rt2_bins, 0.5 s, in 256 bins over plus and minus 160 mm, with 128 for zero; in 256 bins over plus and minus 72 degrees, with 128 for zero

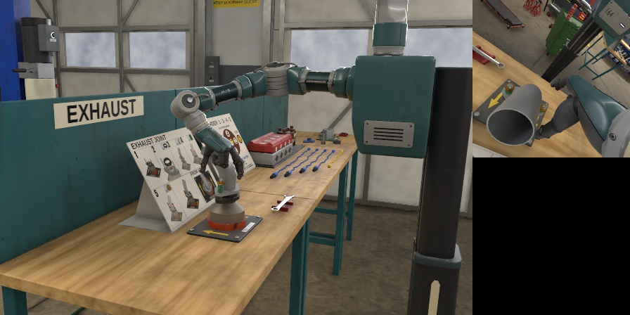R 497 -48 189, 3 -10 -99, -100 -5 -2, 96, tips 15 -12 123, 24 106 124, 6 106 125, -10 40 66, -21 39 59. Base. Camera -4 1110 491, 36 -91 -20, -93 -37 2

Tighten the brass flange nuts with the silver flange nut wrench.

0 92 119 155 129 128 128 67 128 144 129 128 116 128 128 115 128 128 128 128 128 128 128 128 128 128
